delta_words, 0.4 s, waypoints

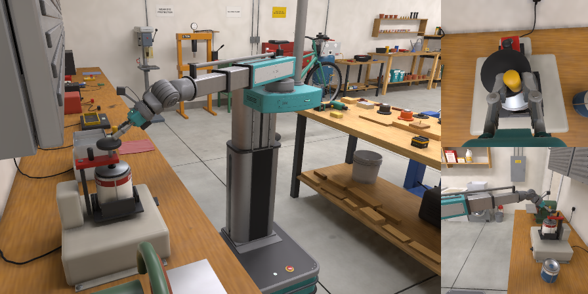R -317 322 916, -75 57 -32, -40 -1 91, 17. Camera 699, 0 37 93, 100 0 0

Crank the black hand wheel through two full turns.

R right 18 near 8 tipnear 1 ccw 1 tipright 1 close 9
